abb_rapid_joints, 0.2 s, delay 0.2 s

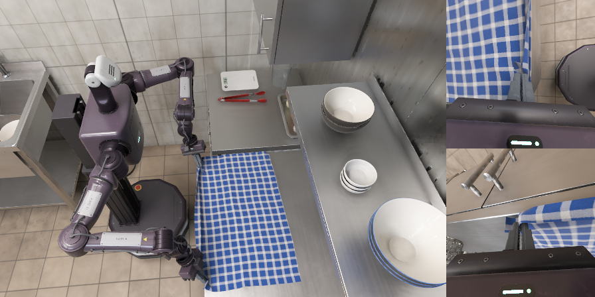R joints 92 110 -100 111 -55 -26 100, 391 -605 885, 42 -38 -83, 34 91 -24, 4. L joints 88 25 -94 119 -64 -19 -100, 394 -63 886, 24 -38 -89, -95 11 -30, 2. Torso joints 669. Camera 463 -913 2172, 3 59 -81, 100 -8 -2
T_ROB_R: MoveAbsJ [91.7,110.4,-99.6,111.2,-55.2,-25.8,100.2], vmax, fine, tool0;
T_ROB_R: g_MoveTo 3.9;
T_ROB_L: MoveAbsJ [88.1,24.9,-93.6,119.3,-64.2,-19.1,-100.0], vmax, fine, tool0;
T_ROB_L: g_MoveTo 1.9;
Set_torso [668.6];

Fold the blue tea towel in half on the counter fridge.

T_ROB_R: MoveAbsJ [92.8,111.5,-100.6,110.3,-61.3,-24.5,99.7], vmax, fine, tool0;
T_ROB_R: g_MoveTo 5.9;
T_ROB_L: MoveAbsJ [89.0,20.8,-95.3,118.3,-68.7,-13.3,-100.8], vmax, fine, tool0;
T_ROB_L: g_MoveTo 0.9;
Set_torso [669.4];
